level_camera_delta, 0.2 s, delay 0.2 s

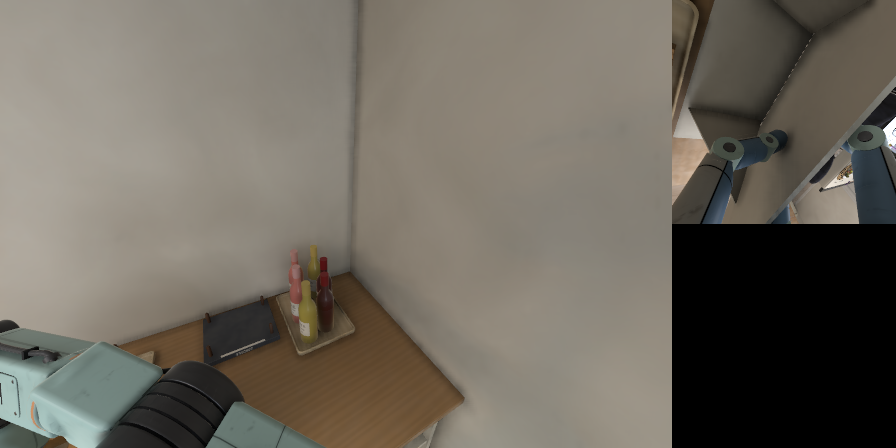R -439 524 106, 23 87 -44, 39 -50 -77, 27, tips 0 -5 145, 29 9 147, -28 9 147. Base. Camera 743, 0 44 90, 100 0 0

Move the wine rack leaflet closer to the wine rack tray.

R499501502500500500499t500502499i500502500m500502500 B500500500
